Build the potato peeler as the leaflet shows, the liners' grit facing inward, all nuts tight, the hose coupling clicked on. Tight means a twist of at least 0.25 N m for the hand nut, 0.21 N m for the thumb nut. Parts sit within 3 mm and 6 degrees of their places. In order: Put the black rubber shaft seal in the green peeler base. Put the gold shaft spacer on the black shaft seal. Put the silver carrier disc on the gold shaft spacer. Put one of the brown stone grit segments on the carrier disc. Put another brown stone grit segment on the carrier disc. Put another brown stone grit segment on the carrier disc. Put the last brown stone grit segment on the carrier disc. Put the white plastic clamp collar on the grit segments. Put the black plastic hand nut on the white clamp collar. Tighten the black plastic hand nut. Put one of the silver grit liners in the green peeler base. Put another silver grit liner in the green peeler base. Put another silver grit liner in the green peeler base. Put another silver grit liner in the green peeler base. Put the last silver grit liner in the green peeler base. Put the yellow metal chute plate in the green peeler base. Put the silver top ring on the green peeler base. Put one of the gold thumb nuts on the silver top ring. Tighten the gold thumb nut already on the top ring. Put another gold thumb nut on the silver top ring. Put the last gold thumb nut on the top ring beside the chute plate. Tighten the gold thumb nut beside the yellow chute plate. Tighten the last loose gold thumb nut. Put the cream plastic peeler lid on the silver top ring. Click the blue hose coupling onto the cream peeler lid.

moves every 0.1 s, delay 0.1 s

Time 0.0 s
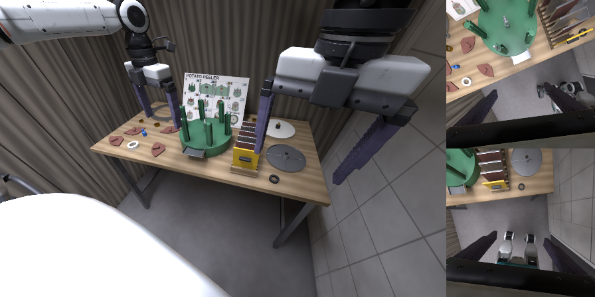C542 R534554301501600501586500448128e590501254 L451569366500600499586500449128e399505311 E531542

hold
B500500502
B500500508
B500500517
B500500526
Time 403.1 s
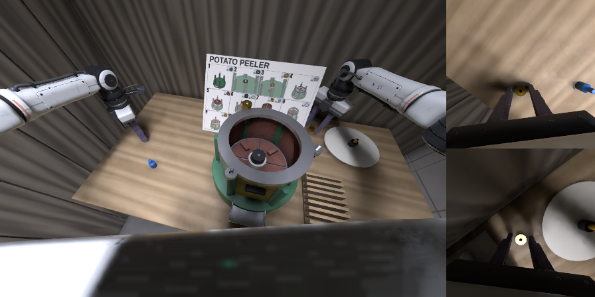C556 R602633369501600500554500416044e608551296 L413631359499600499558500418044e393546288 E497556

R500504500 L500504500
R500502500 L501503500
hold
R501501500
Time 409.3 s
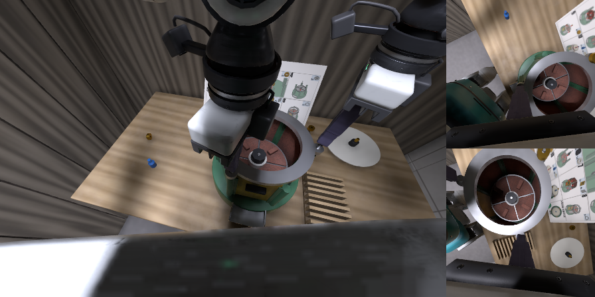C556 R560572305500600501561500579000e625528280 L505570290501600500548500588000e430499296 E497556

R513493510500502500540 L485493506500499501540
R517492513500505500540 L479494510500498502540
R516496513500509500523 L476499515501497504529
R512501511500513500500 L472504519501496507500
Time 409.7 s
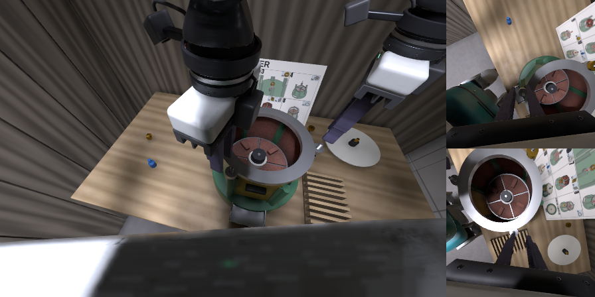C556 R566569310499600501565500576042e627529277 L497568293499600500546500589045e424499295 E497556

R511505511500516500500 L467507524501495509500
R512505512501517499500 L462510527502493510500e487500497
R512505512501518499500 L460511529503492510500e487500496
R513505512500519500500 L459511529504492510500e488502497
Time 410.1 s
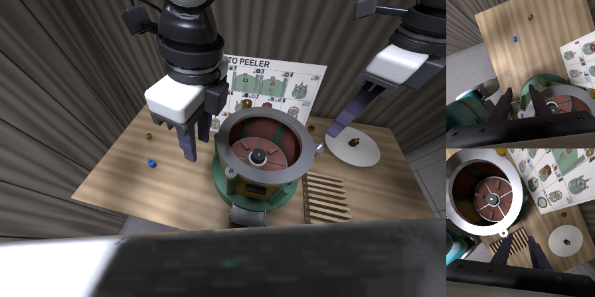C556 R571571315500600501582499558042e628530275 L482572304486599502538504593045e418500294 E497556

R513505512500519500500 L459511529504493511500e490503498
R512504513500518500500 L459511530504493511500
R512504512500518500500 L459513531504492511500
R512505512501518500500 L460515531504493511500
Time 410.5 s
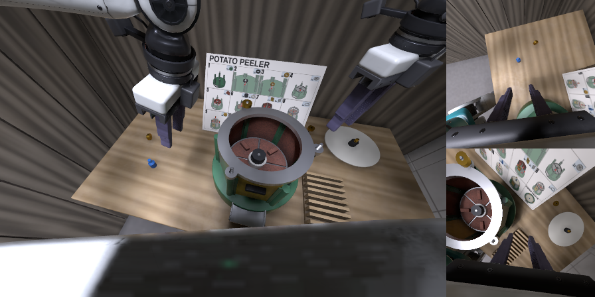C556 R576573320500600500595500532042e629531274 L464576317470595504526504597045e414503293 E497556

R512505513501518500500 L462518532504493512500
R512505513500518500500 L463521533504492512500
R511504513500518500500 L467524533503493512500
R511504513500519499500 L472527532502493512500e518515512
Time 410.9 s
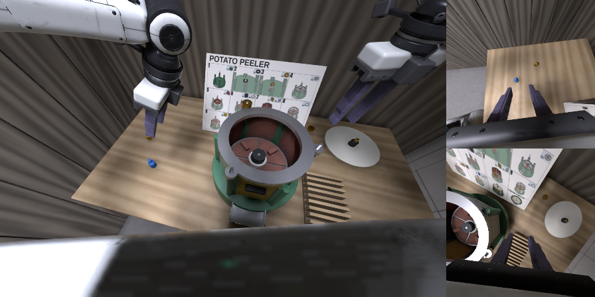C556 R581575325500600501600500505042e629531274 L447585331454589504514503599045e415509297 E497556

R513504512500519499500e500498500 L475529531502493513500
R513505512501518500500e501497498 L478531530502494513500
R513504513501518500500 L479533528502494512500
R512505513500518500500 L480534527502494512500
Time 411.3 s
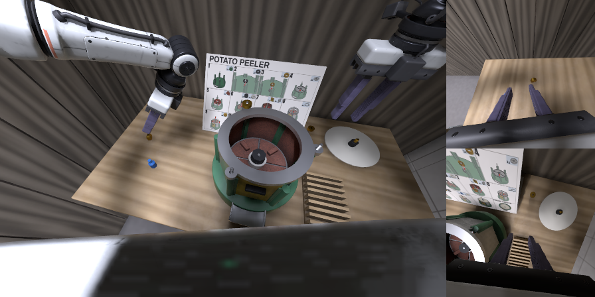C556 R586577331501600501597499476042e629531274 L436598344437578499502503600045e426519303 E497556

R511507514500518500500 L483533526502495511500
R512510515501518500500 L485532523502496510500
R512515518501518500500 L486529516502497507500
R511519520500518500500 L488527510502499504500
